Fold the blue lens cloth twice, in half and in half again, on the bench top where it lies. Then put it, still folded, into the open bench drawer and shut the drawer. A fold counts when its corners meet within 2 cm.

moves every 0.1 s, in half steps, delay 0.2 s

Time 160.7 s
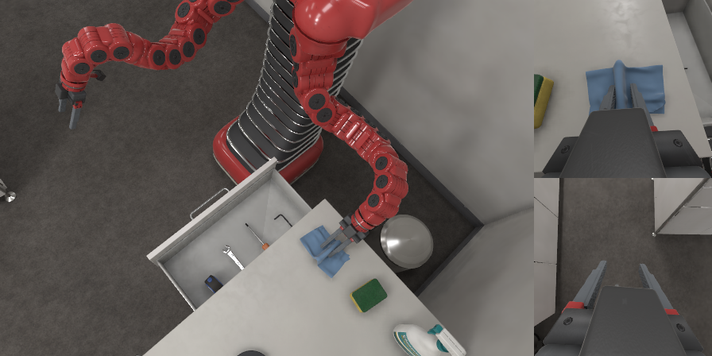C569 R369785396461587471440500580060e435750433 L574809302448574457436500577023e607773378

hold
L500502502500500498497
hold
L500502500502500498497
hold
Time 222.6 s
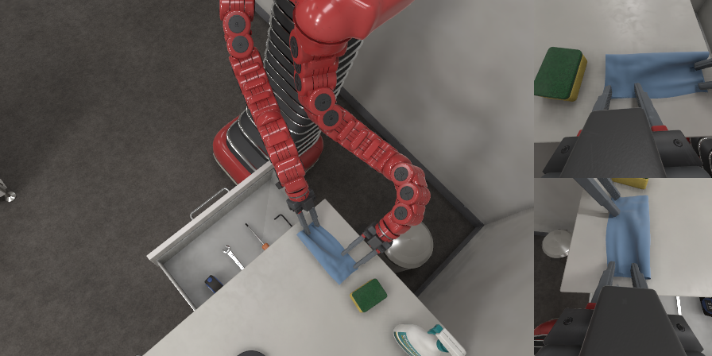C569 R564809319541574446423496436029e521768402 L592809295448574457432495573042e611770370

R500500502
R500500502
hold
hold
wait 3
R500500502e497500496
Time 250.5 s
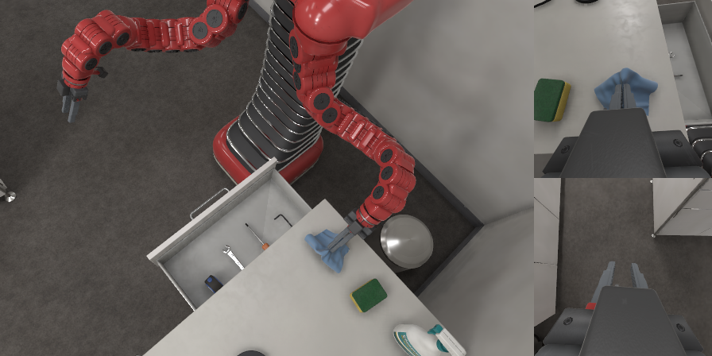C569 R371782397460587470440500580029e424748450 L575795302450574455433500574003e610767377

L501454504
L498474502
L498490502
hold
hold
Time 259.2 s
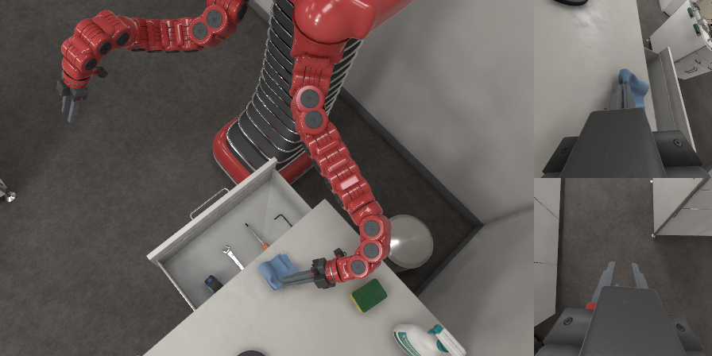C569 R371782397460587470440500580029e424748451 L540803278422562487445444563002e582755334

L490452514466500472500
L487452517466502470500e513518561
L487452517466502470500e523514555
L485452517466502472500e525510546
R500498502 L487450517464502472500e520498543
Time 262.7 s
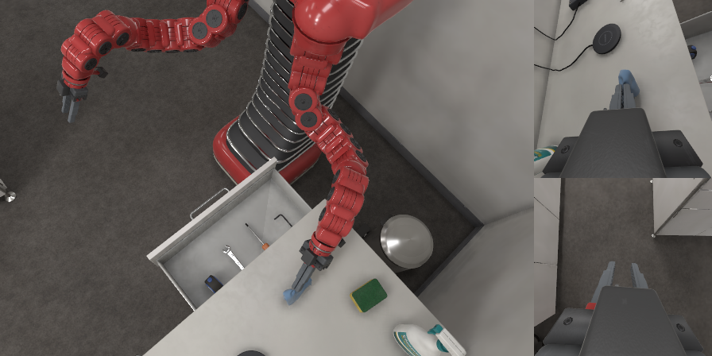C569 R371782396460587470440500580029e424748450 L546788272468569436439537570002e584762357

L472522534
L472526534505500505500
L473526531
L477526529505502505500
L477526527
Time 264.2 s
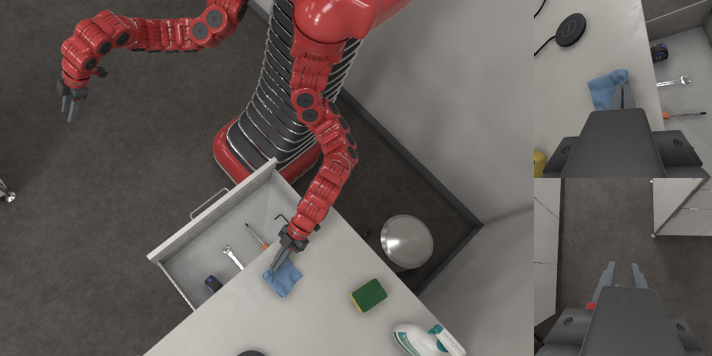C569 R371782397460587470440500580029e424748450 L532806287462571441437527573002e581776368

hold
hold
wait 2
L498500500500500500518
hold
hold
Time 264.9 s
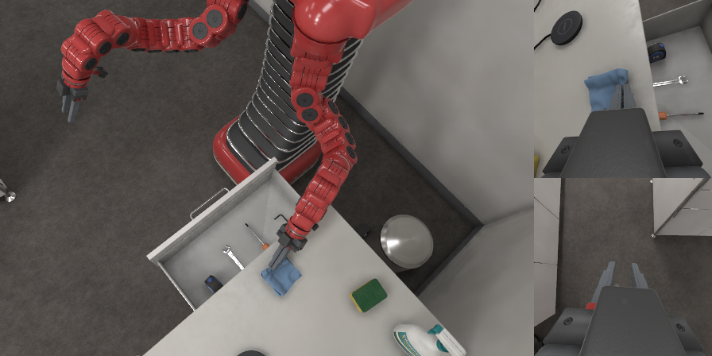C569 R371782397460587470440500580029e424748450 L531808288462571441436526572002e581777369

L500500500
hold
hold
hold
hold
hold
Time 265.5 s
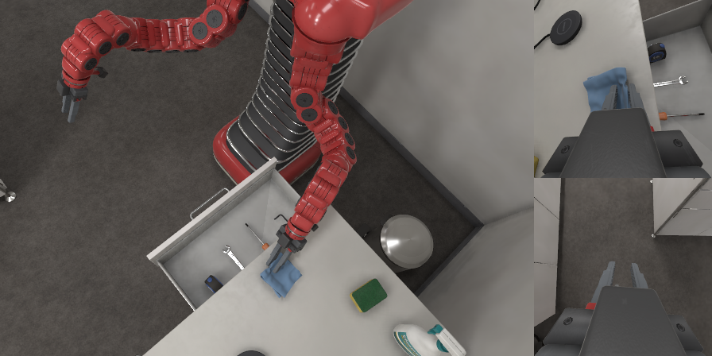C569 R371782397460587470440500580029e424748450 L531808288462571441436526573020e581777368

L500498500500500500490
L498498500500500500490
L498498500500500500490
L500498502500500500491
L500498502500500500495
L500498502500500500495
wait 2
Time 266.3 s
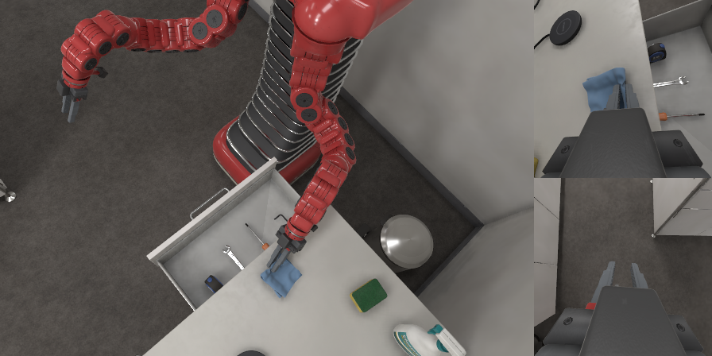C569 R371782397460587470440500580029e424748450 L530808288462572441436526573006e580777368

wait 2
L502484502
L504470499
L504456497
L501450496500502500500
L501444494502504502500
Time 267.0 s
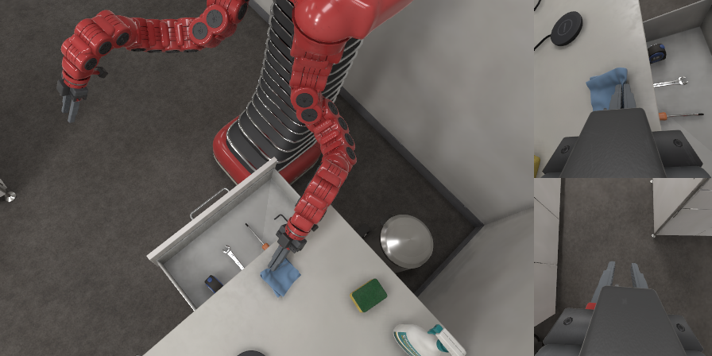C569 R371782397460587470440500580029e424748450 L531807288462572441436526573003e581776367

L499436492502506502500
L496430491503508504500
L495430493505508503500
L497430493505508503500
L497434493505506503500
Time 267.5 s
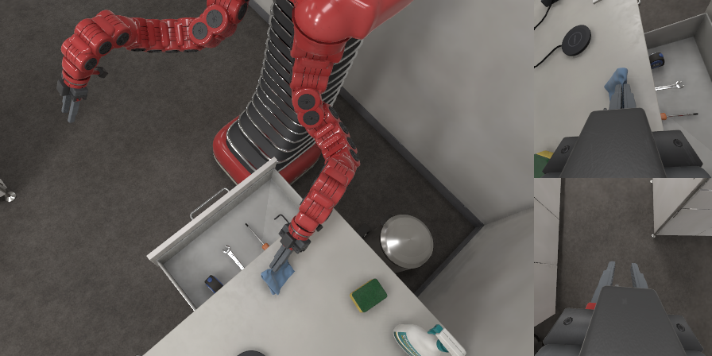C569 R371782397460587470440500580029e424748450 L530795286460572443438524575003e581770362

L497454494
hold
hold
hold
hold
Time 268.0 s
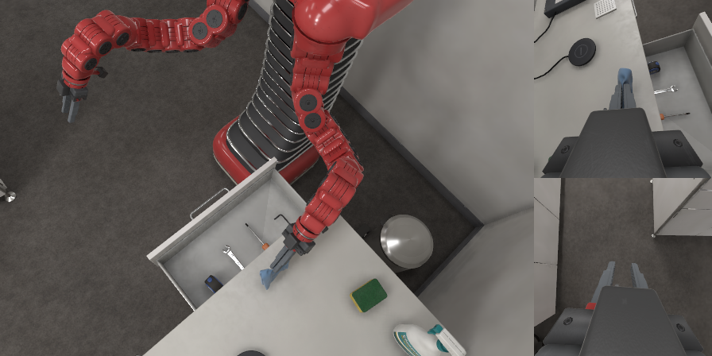C569 R371782396460587470440500580029e424748451 L530784284456573447441521578003e580762355

hold
hold
hold
hold
hold
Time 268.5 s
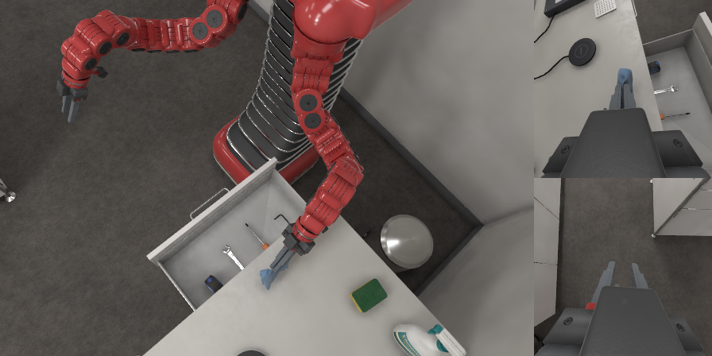C569 R371782396460587470440500580029e424748450 L530784284456573447441521578003e580762355

hold
hold
hold
hold
hold
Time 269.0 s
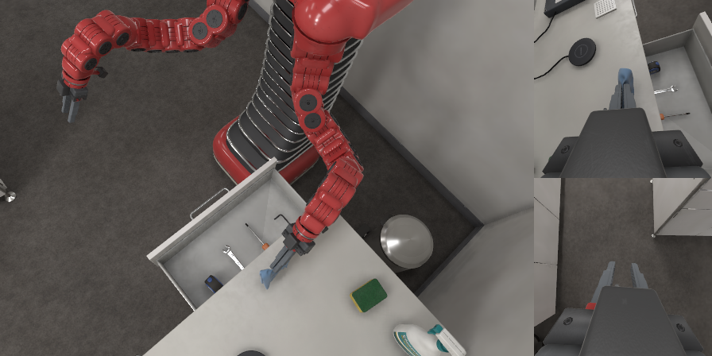C569 R371782397460587470440500580029e424748450 L530784284456573447441521578003e580762355

hold
hold
hold
L463498511498508498500
L424498518495516497500
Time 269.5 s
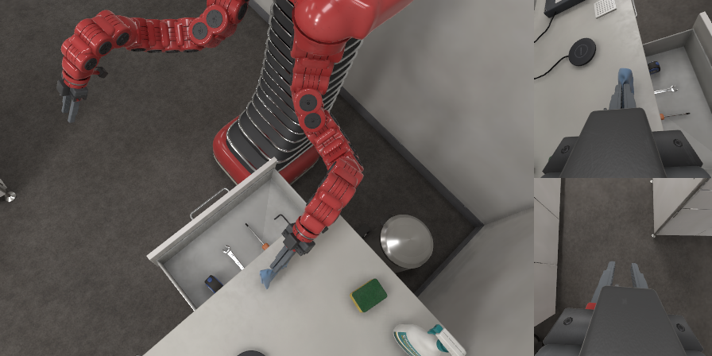C569 R371782397460587470440500580029e424748450 L530784284456573447441521578003e580762355

L391500525493522495500
L385500528493522495500
L385502528493522495500e433506490
L386500530493522495500e429504491
L385500528491522496500e429502491
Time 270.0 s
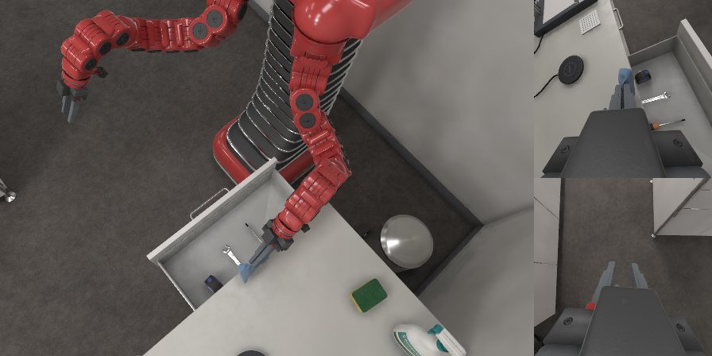C569 R371782396460587470440500580029e424748450 L512784288452572450451526583003e572764353

L385500528491522496500
L389508525491522496500
L395518526491522496500
L418544519493518495500
L444568515493510497500
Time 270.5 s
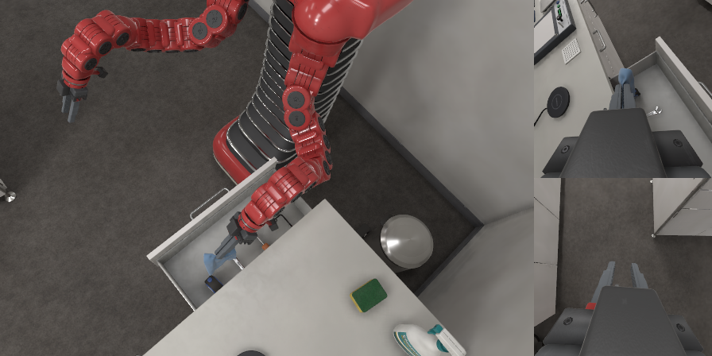C569 R371782397460587470440500580029e424748451 L488786294447571454466532589003e557764352

L475590507493504497500
L492596501
L502602500494500499500
L503596495494500499500
L505592495
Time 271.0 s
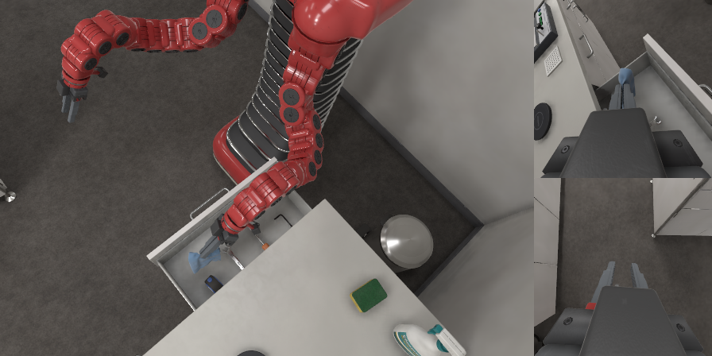C569 R371782397460587470440500580029e424748451 L478802296445570455473536589003e549774356

L507578493496498499500
L506564491
L510560488
L510554486
L509548484
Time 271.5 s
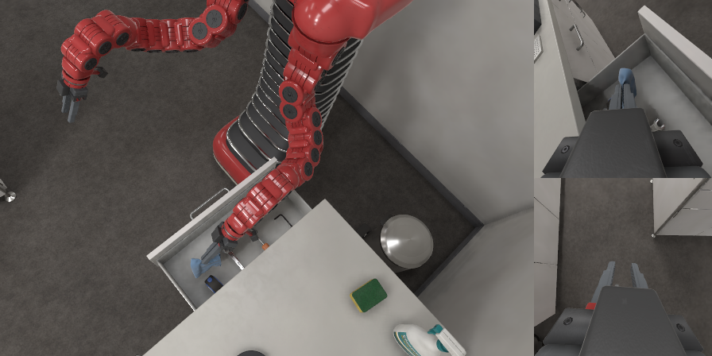C569 R371782397460587470440500580029e424748451 L478820294446570453473539588003e549784361

L508534490
hold
hold
hold
hold
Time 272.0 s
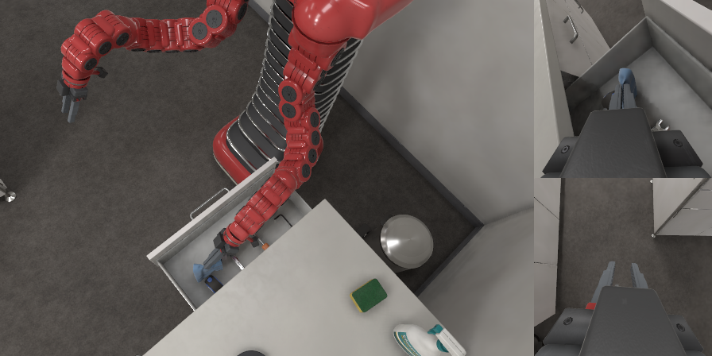C569 R371782397460587470440500580029e424748451 L479829291446570453473539588003e548788362

L500498500
hold
hold
hold
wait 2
L499506506
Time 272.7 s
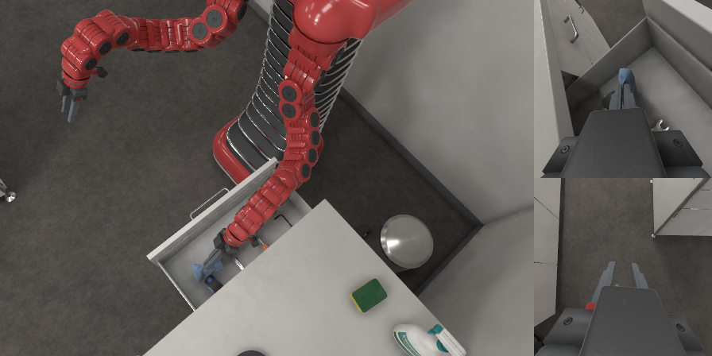C569 R371782397460587470440500580029e424748451 L479829291446569452473539588003e547789362

L498518513
L494526522502500502500
L493528528
L490524534505500503500
L489524537507500503500
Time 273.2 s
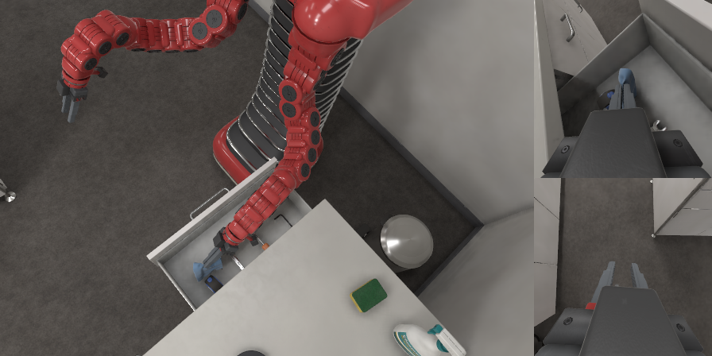C569 R371782397460587470440500580029e424748451 L479832293446570453473539588003e548790364

L489526539509500502500
L491528536511500504500
L492530534513500504500
L491530530513500504500
L491530530513502504500
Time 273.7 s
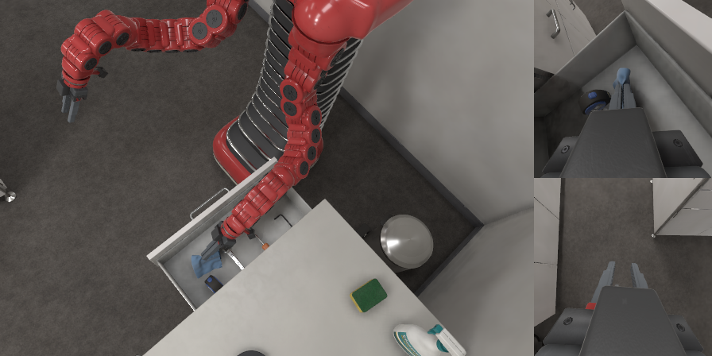C569 R371782397460587470440500580029e424748451 L476838301445571457472533590003e548794367

L491528528513502504500
L495518519
L498506511
hold
hold
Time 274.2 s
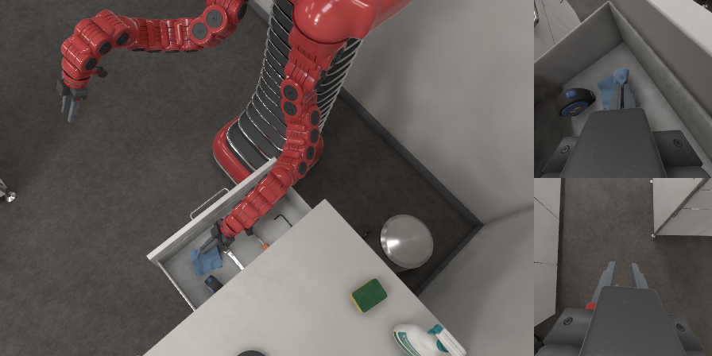C569 R371782397460587470440500580029e424748451 L475844306443573463472524593003e547797369

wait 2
L504484489494500499500
L508472478489500498500
L511460470485500495500
L512458467483500495500
L512458465482498493500
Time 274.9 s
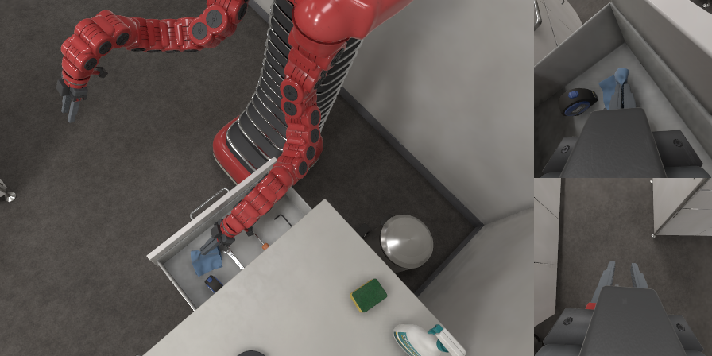C569 R371782397460587470440500580029e424748451 L475842305443573461472527592003e547796369

L513462463482498493500
L515462461482498491500
L516464456480498492500
L516464454480498490500
L516468456480498490500
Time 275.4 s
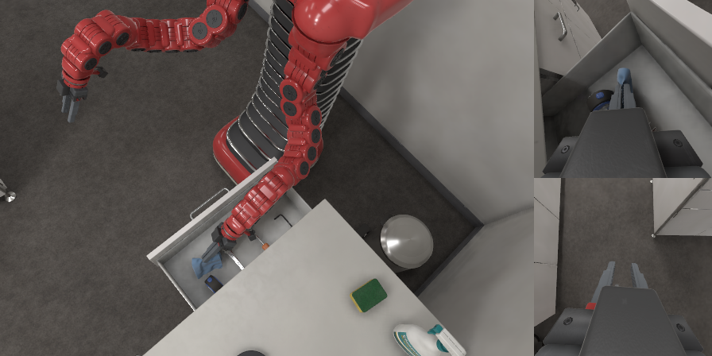C569 R371782397460587470440500580029e424748451 L478834297447570452473540588003e547792366

L511476470484498493500
L505486485
hold
hold
hold
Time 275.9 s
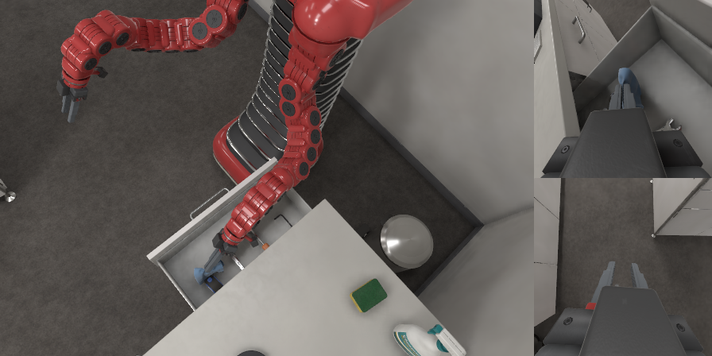C569 R371782397460587470440500580029e424748451 L480829288451566443475552582003e547790364

hold
hold
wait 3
L499506506
L498518513
L495524519502500500500
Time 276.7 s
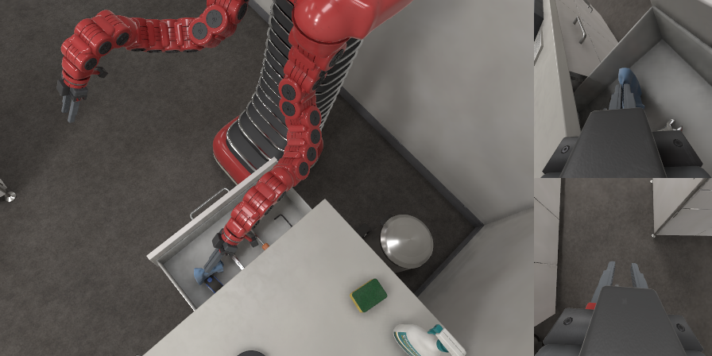C569 R371782397460587470440500580029e424748451 L480829288451566443474552582003e547790365

L495526525502500502500e502508512
L492522532505502503500e504508511
L489520539505502503500
L487516539507502505500
L487518539511500506500
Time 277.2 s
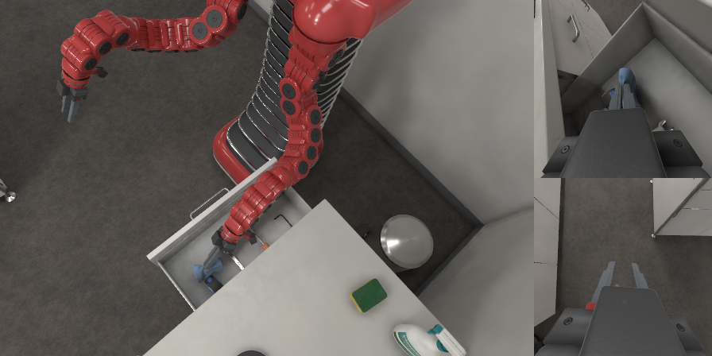C569 R371782397460587470440500580029e424748451 L479834293451567444474550583003e547792367

L489524539518500509500
L489528539522500510500
L489532539527500511500
L491532536527498511500
L492530532526498509500
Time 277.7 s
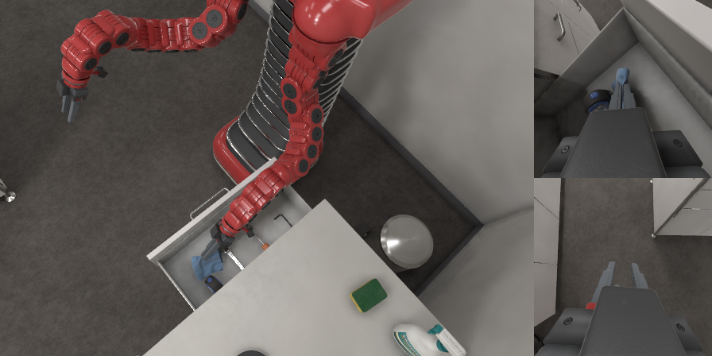C569 R371782397460587470440500580029e424748451 L476839301447569451472541587003e548794370

L491528528522498508500
L494526522518500507500
L494526520518498507500
L495526519518498507500
L495526517517498505500
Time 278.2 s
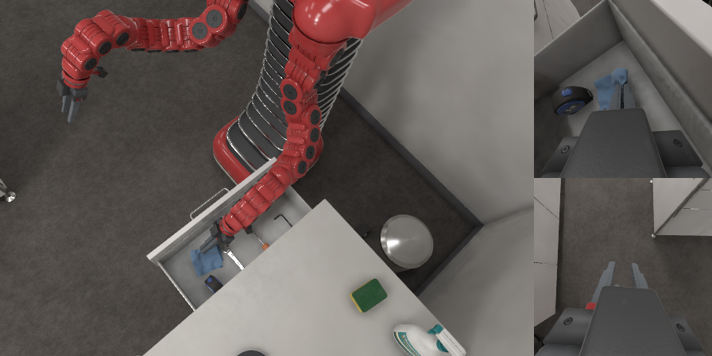C569 R371782397460587470440500580029e424748451 L474846307443573463469523592003e547797370

L498518513
hold
hold
hold
hold
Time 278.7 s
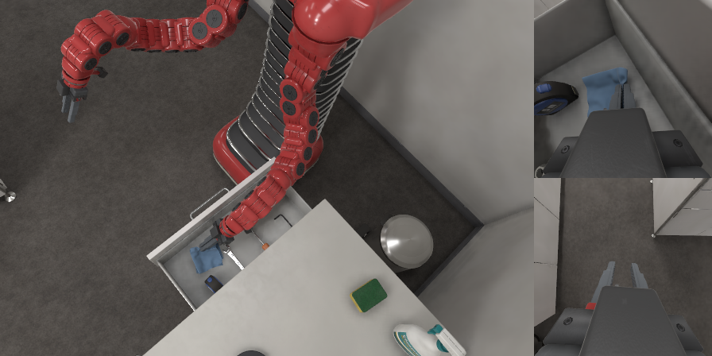C569 R371782397460587470440500580029e424748451 L473851310441575470468513594003e545799370

hold
L500500502
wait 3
L505484493496502499500
L507468484491504498500
L508454478487504496500
L508450476489504496500
L510446478496504499500
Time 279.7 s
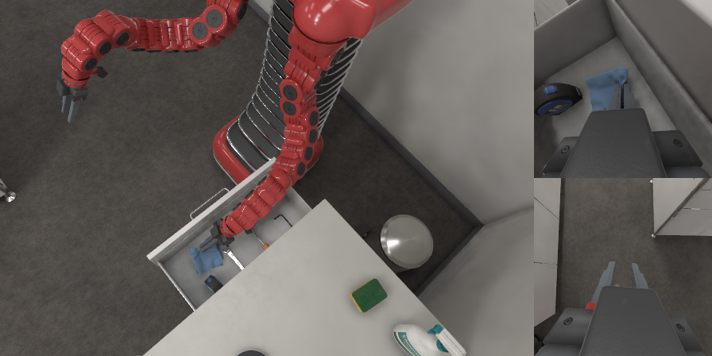C569 R371782397460587470440500580029e424748451 L474848308441574468469516594003e546798369

L510440476
L508436478505502503500
L506432480507500503500
L507426484511496504500
L510420486511492504500
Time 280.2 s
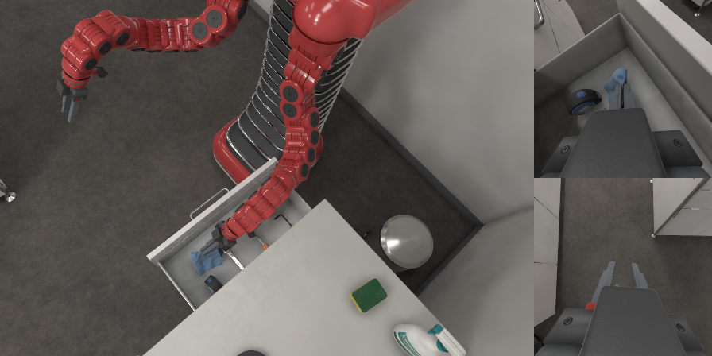C569 R371782397460587470440500580029e424748451 L476837304441574468471518594003e547793365

L511416494511484506500
L513412495512478508500
L514408497512474508500
L512404498512474508500
L514406499512474508500
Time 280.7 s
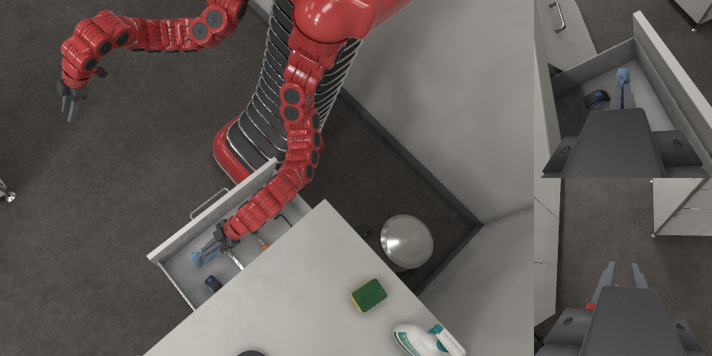C569 R371782397460587470440500580029e424748451 L478817301442574467459508591003e549783359

L513410502512476508500e506452478
L511438502509482506500
hold
hold
hold
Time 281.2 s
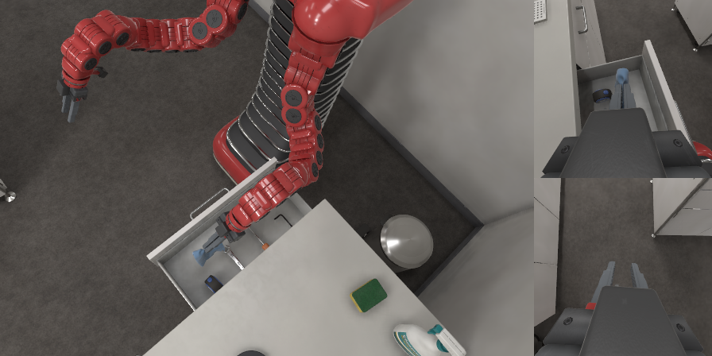C569 R371782397460587470440500580029e424748451 L480802301444574463445501584003e551775356

hold
hold
L500494502
hold
hold
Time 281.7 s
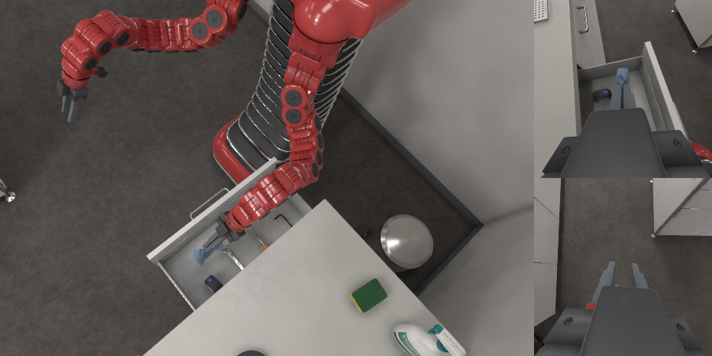C569 R371782397460587470440500580029e424748451 L480802301444574463445500584003e551775356

hold
hold
hold
hold
hold
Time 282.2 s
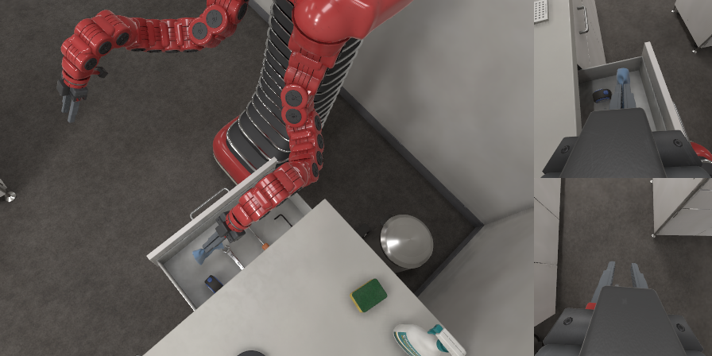C569 R371782397460587470440500580029e424748451 L480802301444574463445500584003e551775356

hold
hold
hold
hold
L500496500494500509500
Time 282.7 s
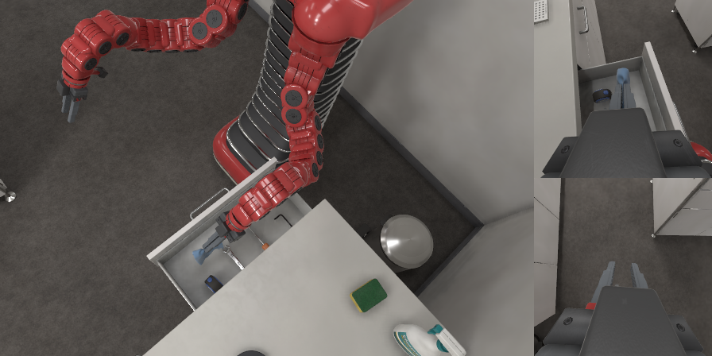C569 R371782397460587470440500580029e424748451 L480802301444574463445500584003e551775356

L498492500486500521500
L500492502481500528500
L501492504480500532500
L503492504480500532500
L500490502478500535500
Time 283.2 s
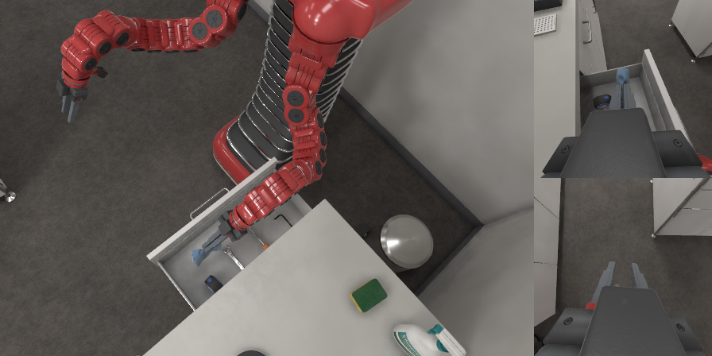C569 R371782397460587470440500580029e424748451 L480801301436565458445500584003e554778359

L502492502478500533500
L502492502478500533500
L505496503484500523500
hold
L502496502
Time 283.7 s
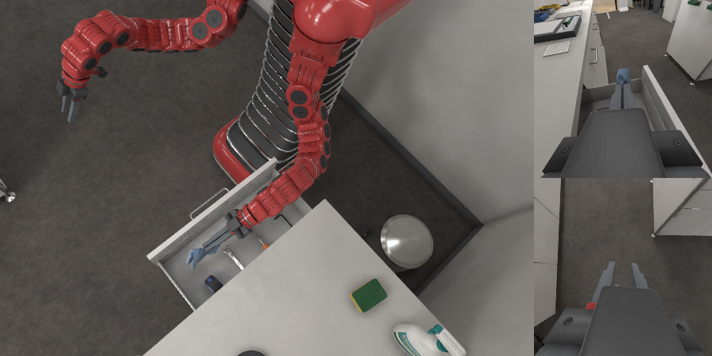C569 R371782397460587470440500580029e424748450 L480799301424541450446500584003e561789369

hold
hold
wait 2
L500500502
hold
hold
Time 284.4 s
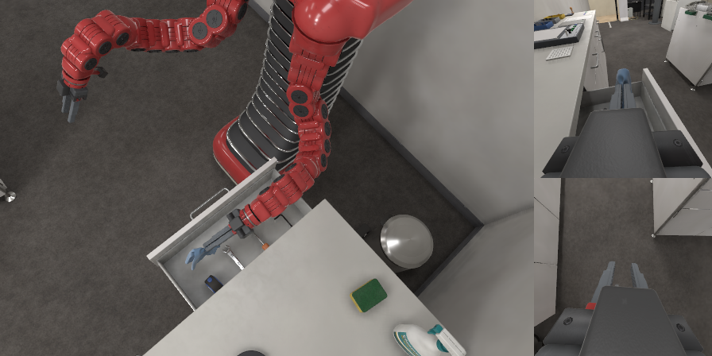C569 R371782397460587470440500580029e424748450 L480799301422537449445500584003e562792372

hold
hold
R535498471498490500500 L537500511508498490500
R572498440496480501500e521504480 L572504523517494483500
R602498414496470501500e532506474 L600508532524492475500
R609498408496470501500 L606508533526492475500
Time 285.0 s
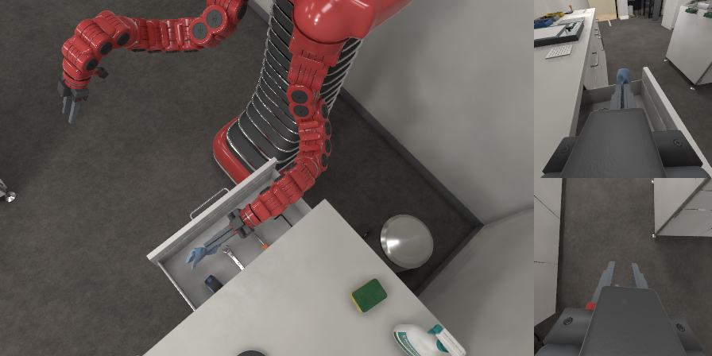C569 R373782394461587469438501579029e424749450 L483799302424540450445500583003e563792372

R607498409496468501500 L606510533526494475500
R607500407494468501500e536508453 L602508534526494475500
R607498409494468501500e541502458 L596506537525494479500
R609498410494468501500 L592506536524494485500
R609498410494468501500 L589506538521496492500e549484513
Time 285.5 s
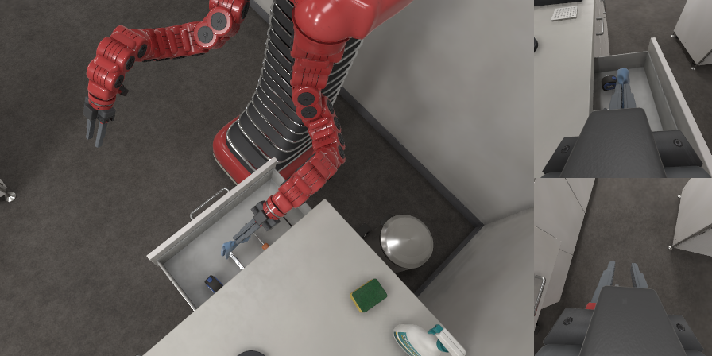C569 R396782374468585458422502563029e431750443 L505802308436562454439496579003e575785374

R609498408494468501500 L584504537517498495500
R607498409494470501500 L580502538515498495500e553484523
R607498411494470501500 L578502536516498497500e557478522
R610498412494468501500 L573504523516498501500e553478510
R610498414494468503500 L565502502518498507500
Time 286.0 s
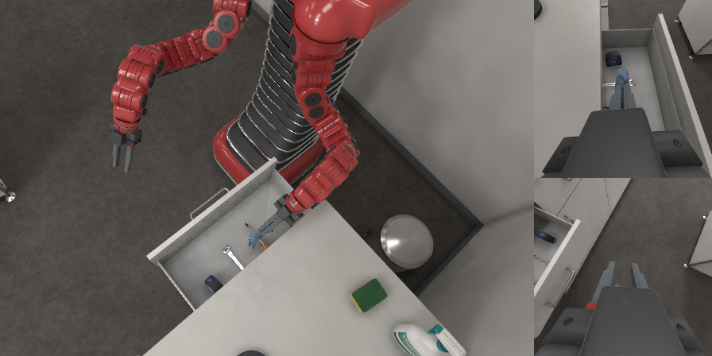C569 R419783354478583449410503543029e440752431 L523803315441571461436489576003e585781377

R613500418494468503500 L554500484518500511500
R613500422494468503500 L542500472519500515500e520492464
R617500427496466501500 L534502467519500515500e517486460
R620500433496466501500 L534502463519498515500e514484457
R619502443496468501500 L536500463517498515500
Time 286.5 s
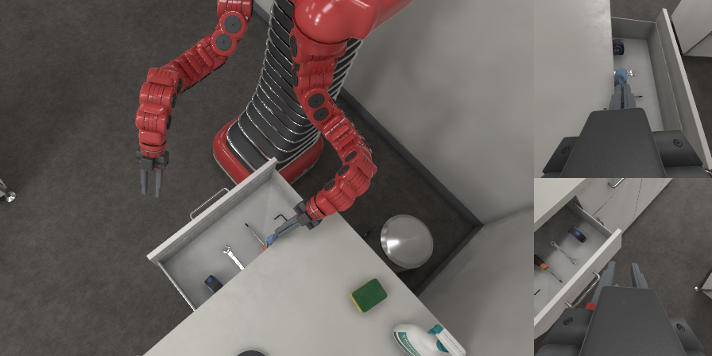C569 R442783335490581442402502520029e453753417 L536804314437571470437474573003e594779376

R621504451498470502500 L534500465517500513500
R620504459498470502500 L534500465512500512500
R624504465500468502500 L532502465512500508500
R623506471500468502500 L533506467510498508500
R627506474500466502500 L532504465509498506500
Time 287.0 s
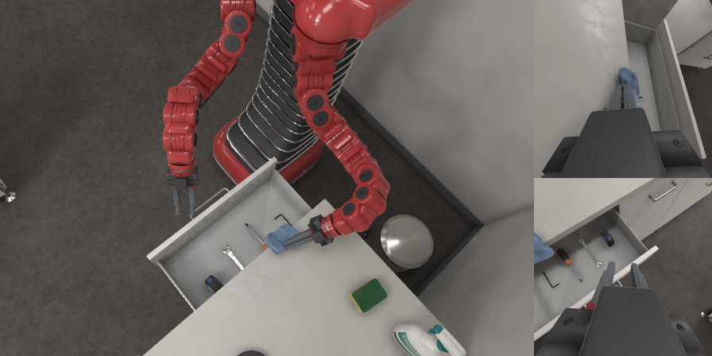C569 R468784322503580441400502497029e468753406 L543805305429567479441459569003e596776366

R624508477500468502500 L532504465509498506500
R620508477498468502500 L532504465509498506500
R583504484498478502500 L532502465509500506500
R546500493 L533504467509500506500
L532504465509498506500
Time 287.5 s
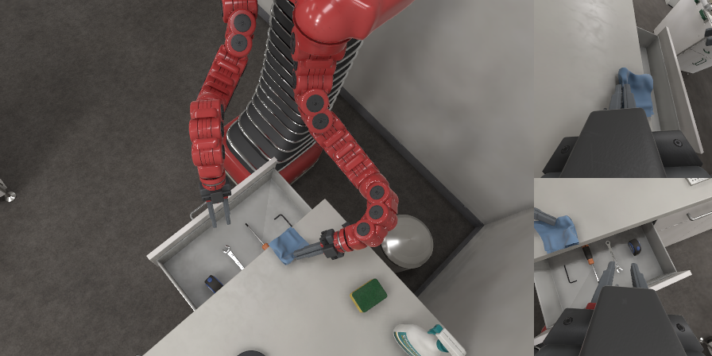C569 R494787315516581444404500473029e482753399 L550806297425564484444450565003e596773357

R500496502500500498500 L529504468509498506500
L519500480
L511500492502500502500
L504498501
hold
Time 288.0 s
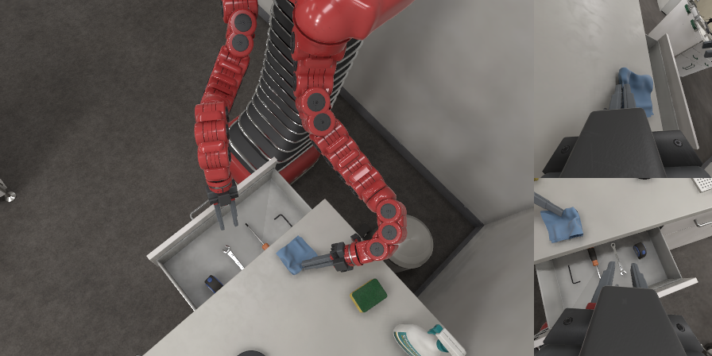C569 R497787315518581444405500470029e485753398 L556808290421560488447442562003e596765346

hold
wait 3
R498498502
hold
hold
R465498529500508500500 L499482504
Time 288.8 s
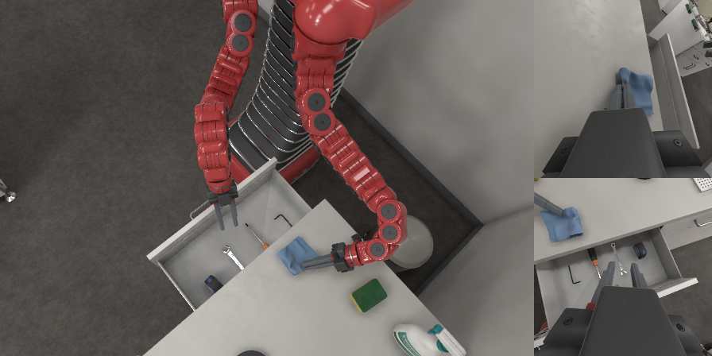C569 R497787315518581444405500470029e485753398 L556808290421561488446443562003e596765346

R429498554500516500500 L497468505
R398498574502522500500 L491452508497500496500
R393500579502522500500e411522559 L486448513493500493500
R393498579502522500500e411512559 L477446517485498486500
R395500581502522500500 L469444518478498482500
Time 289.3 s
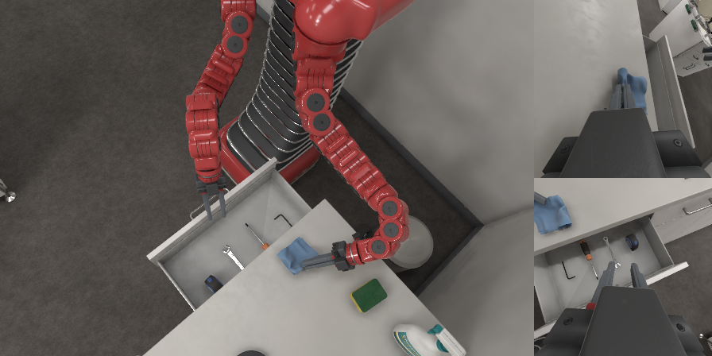C569 R486787323513581442402500479029e477757403 L555803291422562487445444562003e596763346

R393500581504522499500 L462444524476496480500
R393502581504522499500 L456442525476498478500
R391502580504522499500e408472586 L455444523476498478500
R393498579502522500500 L447446520476498478500
R392496584504522499500 L432458519481498485500
